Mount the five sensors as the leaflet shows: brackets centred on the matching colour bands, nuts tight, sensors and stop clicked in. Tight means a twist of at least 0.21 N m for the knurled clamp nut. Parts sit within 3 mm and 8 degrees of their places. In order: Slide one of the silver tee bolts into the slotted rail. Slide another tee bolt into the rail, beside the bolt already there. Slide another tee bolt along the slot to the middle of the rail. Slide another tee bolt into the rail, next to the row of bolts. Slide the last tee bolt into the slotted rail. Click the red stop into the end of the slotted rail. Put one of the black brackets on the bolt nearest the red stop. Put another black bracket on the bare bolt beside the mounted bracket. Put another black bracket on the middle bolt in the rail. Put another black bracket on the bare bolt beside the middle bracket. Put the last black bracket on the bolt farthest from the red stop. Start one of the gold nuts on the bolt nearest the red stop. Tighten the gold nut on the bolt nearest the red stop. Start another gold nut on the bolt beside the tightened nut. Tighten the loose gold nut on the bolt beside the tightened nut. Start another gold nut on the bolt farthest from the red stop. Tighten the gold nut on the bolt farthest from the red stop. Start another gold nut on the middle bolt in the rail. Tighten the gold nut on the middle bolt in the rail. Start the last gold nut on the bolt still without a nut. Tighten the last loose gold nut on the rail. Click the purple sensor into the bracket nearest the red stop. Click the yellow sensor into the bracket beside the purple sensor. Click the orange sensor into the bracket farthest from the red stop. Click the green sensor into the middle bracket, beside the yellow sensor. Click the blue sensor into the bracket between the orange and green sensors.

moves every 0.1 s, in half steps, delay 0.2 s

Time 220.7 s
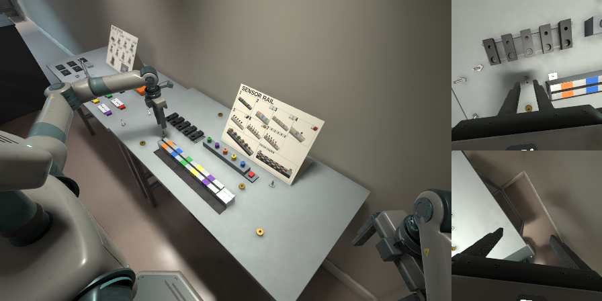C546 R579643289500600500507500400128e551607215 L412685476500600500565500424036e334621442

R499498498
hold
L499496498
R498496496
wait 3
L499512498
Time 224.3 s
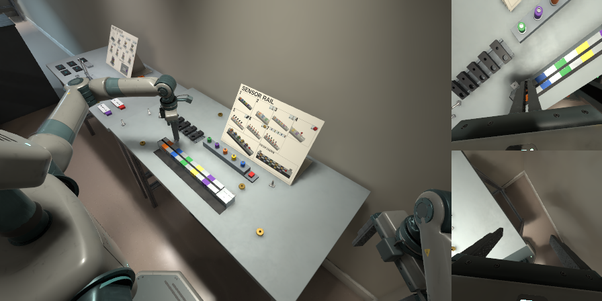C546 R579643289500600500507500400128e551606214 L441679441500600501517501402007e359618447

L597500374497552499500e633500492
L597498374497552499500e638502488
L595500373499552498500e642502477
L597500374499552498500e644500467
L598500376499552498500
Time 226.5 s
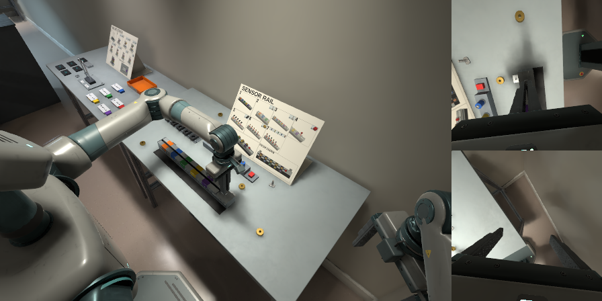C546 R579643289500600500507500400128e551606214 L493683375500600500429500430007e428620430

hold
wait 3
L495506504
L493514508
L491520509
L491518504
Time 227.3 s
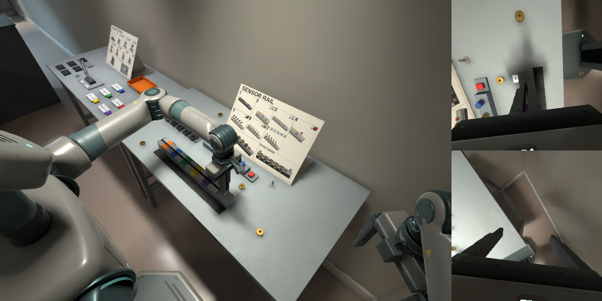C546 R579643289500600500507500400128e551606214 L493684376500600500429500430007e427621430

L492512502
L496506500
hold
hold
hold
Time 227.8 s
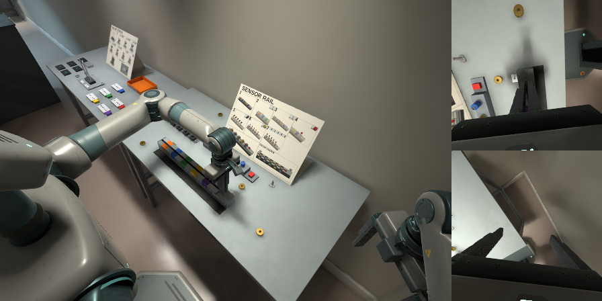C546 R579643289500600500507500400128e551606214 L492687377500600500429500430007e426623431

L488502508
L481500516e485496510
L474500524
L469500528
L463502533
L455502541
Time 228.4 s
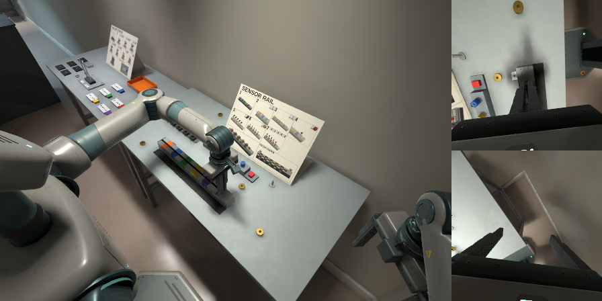C546 R579643289500600500507500400128e551606214 L489687379500600500429500430007e422622433

L438500560
L420500578
L404498592
L398498597e371496541
Re503500505 L396498598e370494535
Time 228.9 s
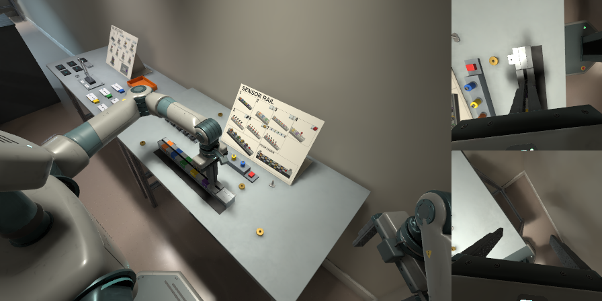C546 R579643289500600500507500400128e551606214 L477687392500600500429500430007e404623442

L398498597501500502500e369496527
L400500596e372496519
L400500596
L398500597
L396500598
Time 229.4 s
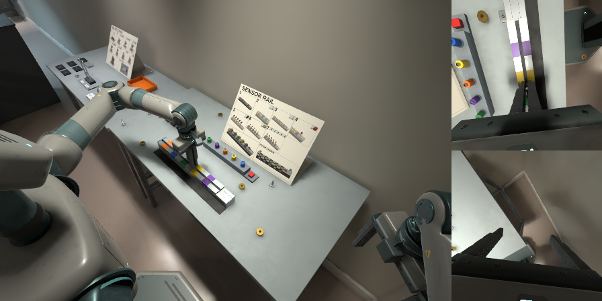C546 R579643289500600500507500400128e551607214 L455687414501600500429501430007e373621448

L396500598
L398500597
L405500589
L417500577
L439500553
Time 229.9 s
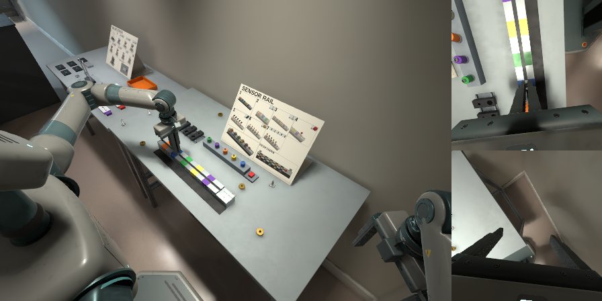C546 R579643289500600500507500400128e551607214 L434687436501600500429501430007e346622445

L462500531
L480498514
hold
L493496499
L495494498
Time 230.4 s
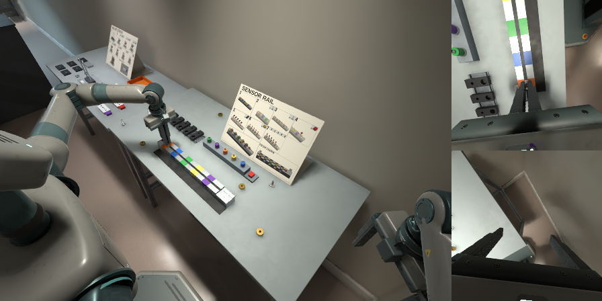C546 R579643289500600500507500400128e551607214 L424687446501600500428501430007e338622443

hold
hold
hold
L497498499500500500500
hold
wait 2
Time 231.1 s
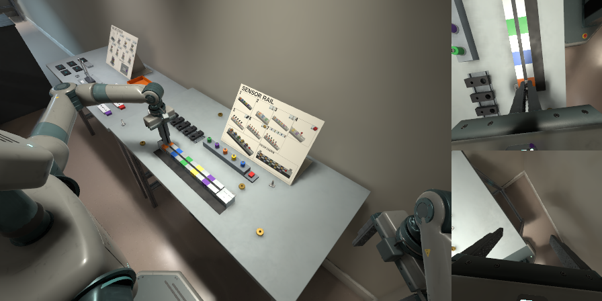C546 R579643289500600500507500400128e551607214 L424687446501600500428501430007e338622443

L497498499500500500500
hold
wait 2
L497498499500500500518
hold
hold
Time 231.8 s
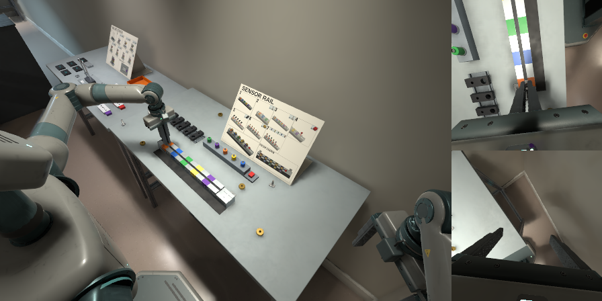C546 R579643289500600500507500400128e551607214 L424687446502600500428502430007e337622443

hold
L502494499
L499474498499498503500
L506456493500496504512
L541452478501494502500
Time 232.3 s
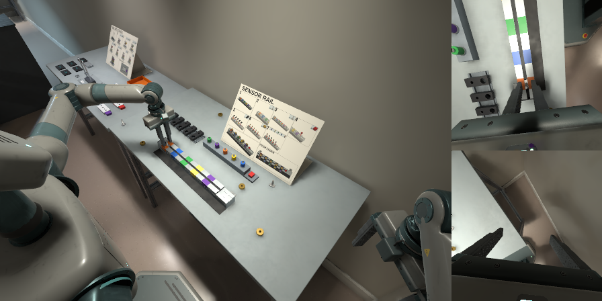C546 R579643289500600500507500400128e551607214 L424686446501600500428501430025e338621443

L581462461501492502500
L616478447500490500500
L633492439500490500500e643494521
L639500434500490500500e652498512
L640502436500488500500e654498502
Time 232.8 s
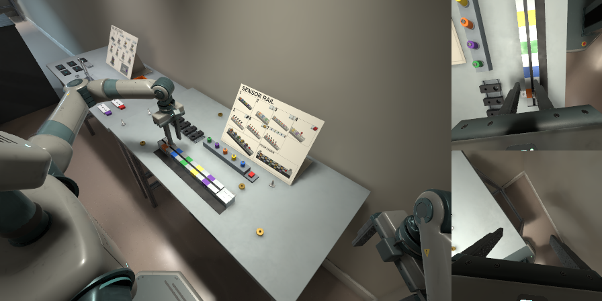C546 R579643289500600500507500400128e551607214 L442679438500600500433500426037e358619447

L640504436499488498500e656502492
L641504438499488498500e649502482
L640504436501488497500e651502473
L639504438501488497500e648502463
L638502437501488497500e644502454
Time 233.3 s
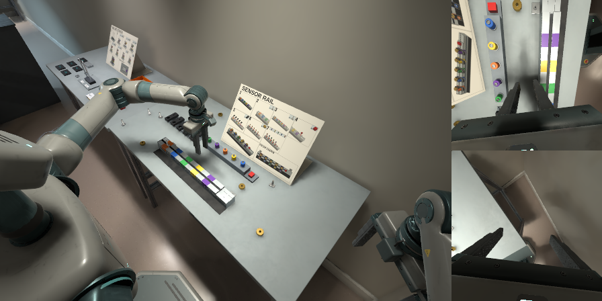C546 R579643289500600500507500400128e551607214 L474680424499600500440499420037e392619445

L639502438501488497500e642502444
L639502438501488497500e642502435
L637502439501488497500e637502424
L637502439501488497500e631502413
L637502439501488497500e633500402
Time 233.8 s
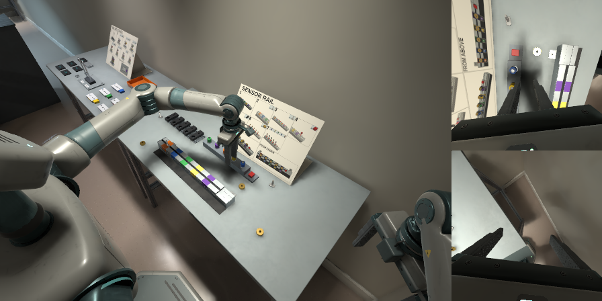C546 R579643289500600500507500400128e551607214 L506681409499600500448499415037e424619432

L639504438501488497500e630500387
L635504440501488497500e627498371
L619506448501490497500e610502373
L594508460503492496500e589504385
L555512476e555508425
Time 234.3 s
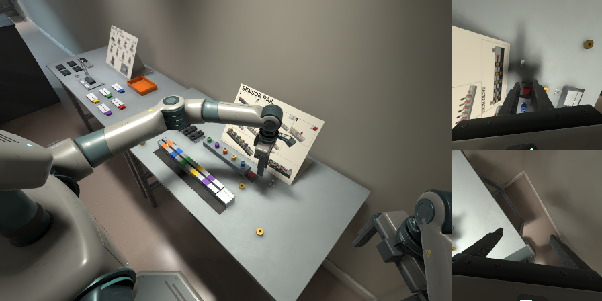C546 R579643289500600500507500400128e551606214 L537682396499600499456499410037e453618406

L523514492e527506463
Le510504489
L497502504
hold
hold
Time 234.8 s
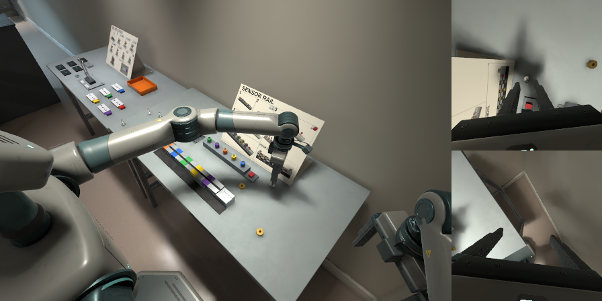C546 R579643289500600500507500400128e551606214 L545685393500600500458500409037e459619397

hold
hold
hold
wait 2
L496498500
hold
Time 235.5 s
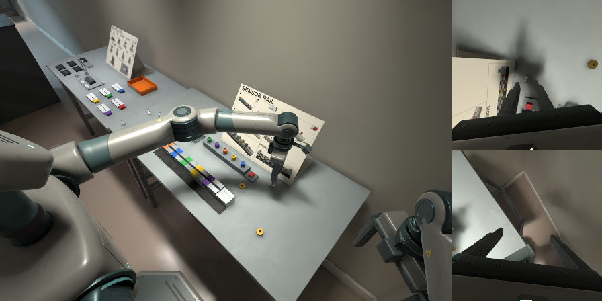C546 R579643289500600500507500400128e551606214 L545685393500600500458500409037e459619398

hold
L496510500500504500500
L497526499500508500500
L498546501500510500500
L498554501500508500500
L497548499
L496530497
L495512498
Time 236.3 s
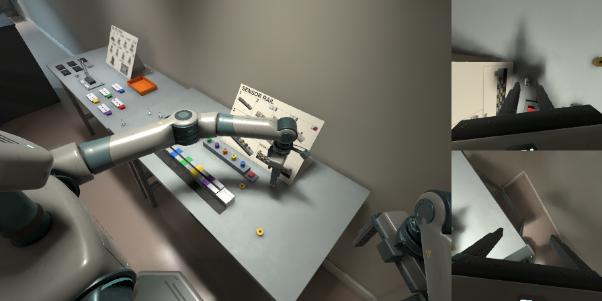C546 R579643289500600500507500400128e551606214 L545693393500600500453500412037e459624397

hold
hold
hold
L496498502500500500464
hold
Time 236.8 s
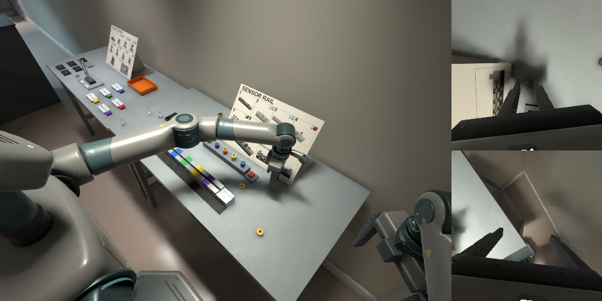C546 R579643289500600500507500400128e551606214 L545696393500600500453500412037e459625397

L497498499
hold
hold
L496498500
hold
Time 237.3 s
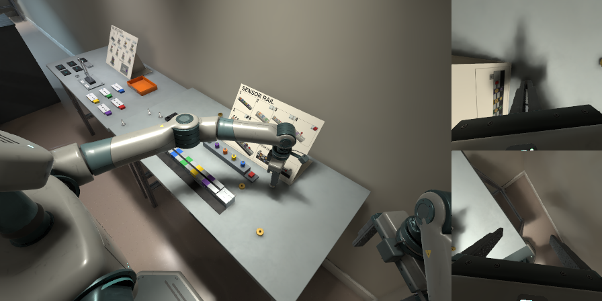C546 R579643289500600500507500400128e551606214 L545696393500600500453500412007e459625397

hold
L496480500
L489462496500502500500
L464450489499506498500
L432450479499512498500
L402454471498514501500e435478586
L383456463498518501500
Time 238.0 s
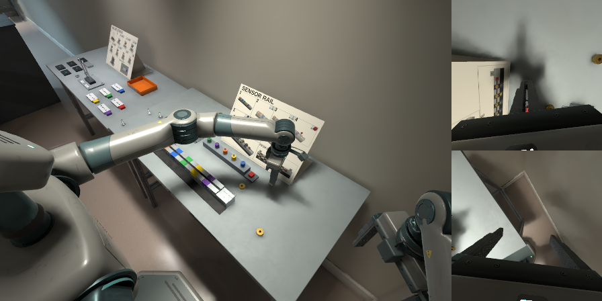C546 R579643289500600500507500400128e551606214 L540689391501600501450501413007e455622404

L368460456497520504500
L362460452497522504500
L359460454497522504500
L357462455499524503500
L373478461499520503500e440494546
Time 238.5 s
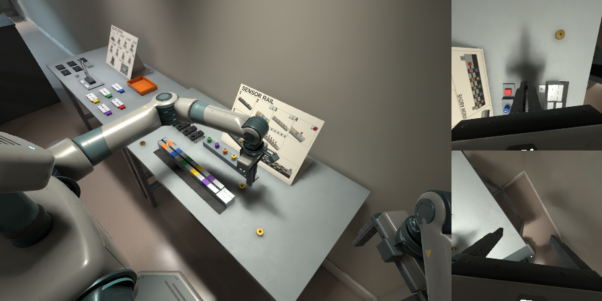C546 R579643289500600500507500400128e551607214 L512680382501600501437501422007e437618423

L403512469497516504500e459508530
L437534479497510504500
L468538489
L488522497
L495508498
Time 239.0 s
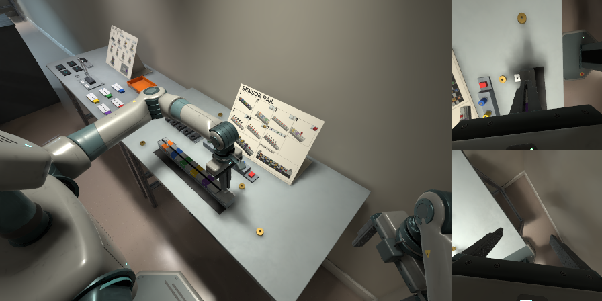C546 R579643289500600500507500400128e551607214 L493682376500600500429500430007e427620430

hold
hold
hold
hold
hold
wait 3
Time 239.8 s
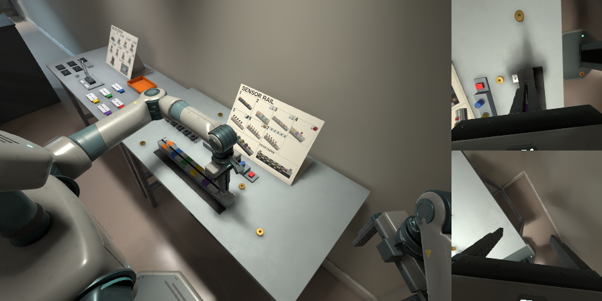C546 R579643289500600500507500400128e551606214 L493683376500600500429500430007e427621430

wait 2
L499506503
L498512505
L496518506
L494516505
L495512503
L496508500
hold
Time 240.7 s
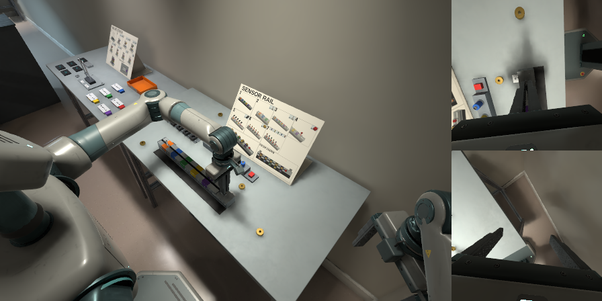C546 R579643289500600500507500400128e551606214 L493687376500600500429500430007e426623430

hold
hold
L490500507
L482500513500500500500
L475498521
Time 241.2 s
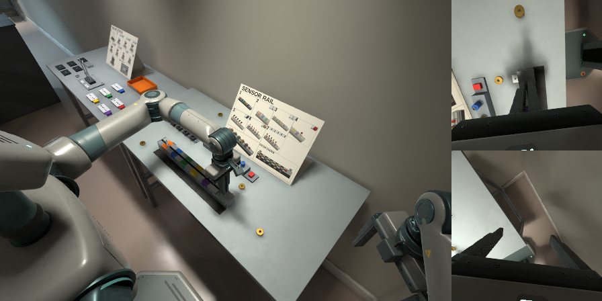C546 R579643289500600500507500400128e551606214 L492687377500600500429500430007e426623430

L471498527
L468498531
L462500536
L447500552
L429500569
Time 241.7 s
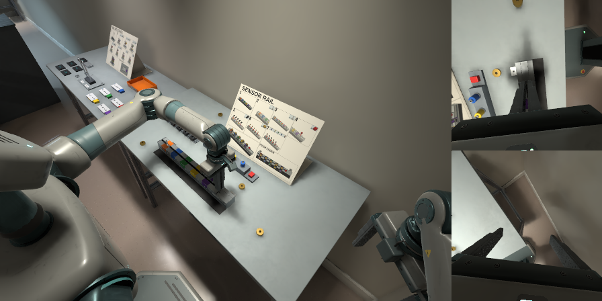C546 R579643289500600500507500400128e551606214 L487687383500600500429500430007e419623435

L414498585
L407498593
L405498594e378496536
Re503500505 L405498594e379492531
L406498591
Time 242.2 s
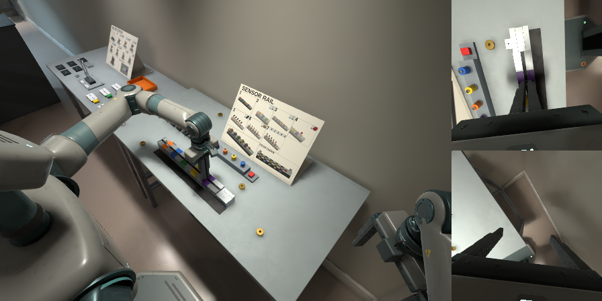C546 R579643289500600500507500400128e551606214 L469687401501600500429500430007e395624444

L406498591
L406498591
L406498591
L413498583
L427498570
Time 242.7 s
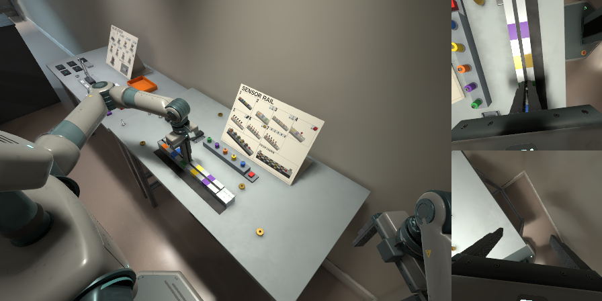C546 R579643289500600500507500400128e551607214 L448687422501600500429500430007e366623448

L450498548
L471498527
L485498511
L495496503
L497494499
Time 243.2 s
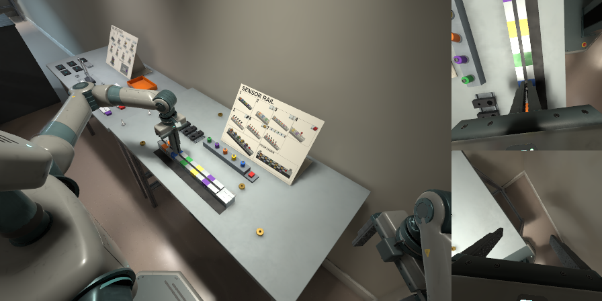C546 R579643289500600500507500400128e551607214 L438687432500600500429500430007e353623447

hold
L497492499
Le503488501
hold
hold
hold
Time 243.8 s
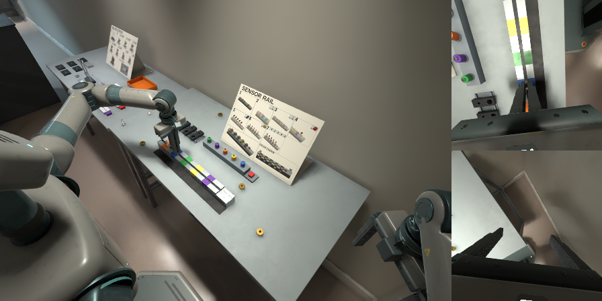C546 R579643289500600500507500400128e551607214 L438687432500600500429500430007e353622447

L497498499
hold
hold
hold
hold
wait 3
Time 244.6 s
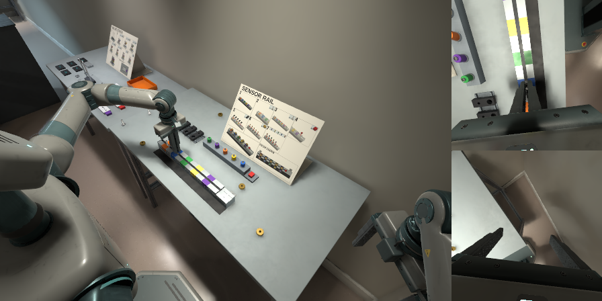C546 R579643289500600500507500400128e551607214 L437687432500600500429500430007e353622447

L497498499500500500518
hold
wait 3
L499486498
L499466498500500500512
L485450520500482500500
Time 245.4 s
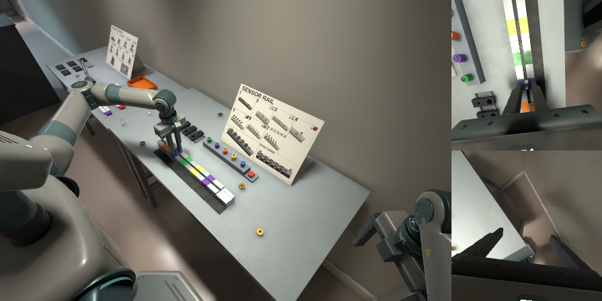C546 R579643289500600500507500400128e551607214 L437686432500600500429500430025e353621447

L465448552500456500500
L443462585500428500500
L429482607500410500500
L422498616500400500500
L422504621500398500500e443500483
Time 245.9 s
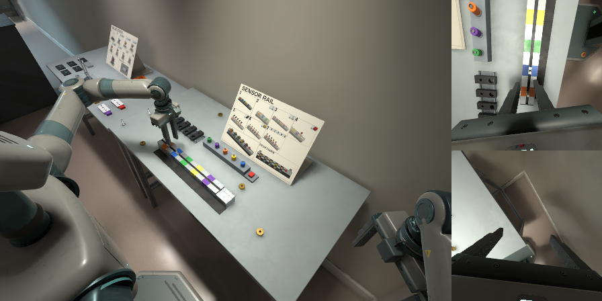C546 R579643289500600500507500400128e551607214 L430678445500600500460500409037e344618445

L422504621500396500500e454498487
L425504622501396502500e464498489
L423506623503396501500e476498491
L421506624503396501500
L421506624503396501500
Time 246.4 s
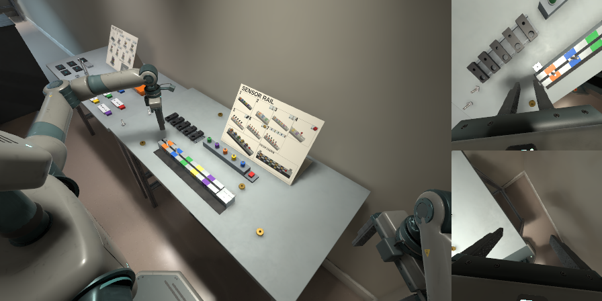C546 R578643289500600500507500400128e551606214 L413679473500600499539499408037e333618442

L421506624503396501500
L421508622503398501500
L422506621503398501500
L422506621503396501500
R499498498e502502504 L425506622503396501500e560496518
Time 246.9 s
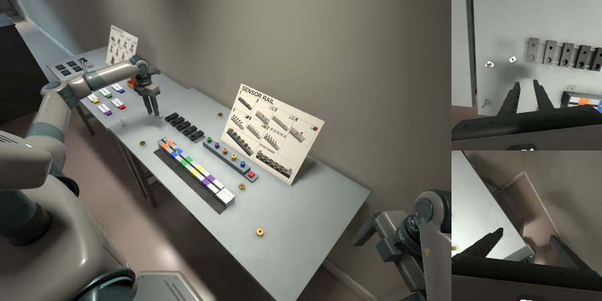C546 R578643289500600500507500400128e551607214 L395681501500600499594499465037e333619442

Re503500505 L431510610503406501500e573492518
L443510595503420501500e581496521
L462510565504444503500
L481512534504470503500
L494510510
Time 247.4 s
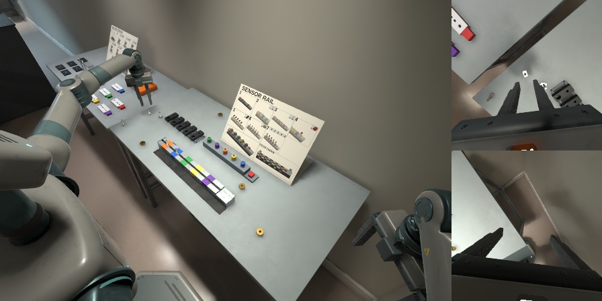C546 R579643289500600500507500400128e551607214 L380683524501600499595499532037e348618446

hold
hold
hold
hold
hold
